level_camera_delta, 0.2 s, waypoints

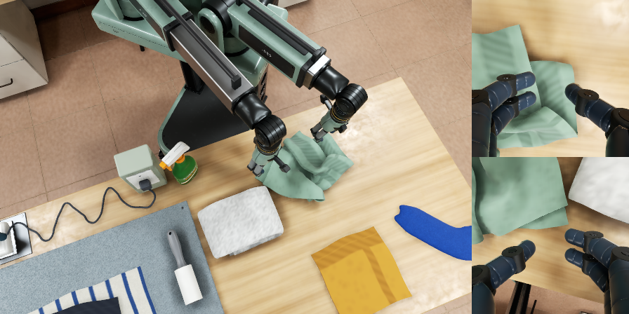R 63 1025 347, 0 100 1, -72 0 -69, 30, tips 0 -24 146, 12 23 147, -12 23 147. L 263 1049 455, -4 100 5, 92 2 40, 30, tips 0 24 146, 12 -23 147, -12 -22 147. Camera 2008, -2 94 34, 100 2 0

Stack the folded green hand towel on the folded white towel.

R505512501500502500499t500500500i500500500m500500500 L500500500500500500501t500501500i500500500m500500500
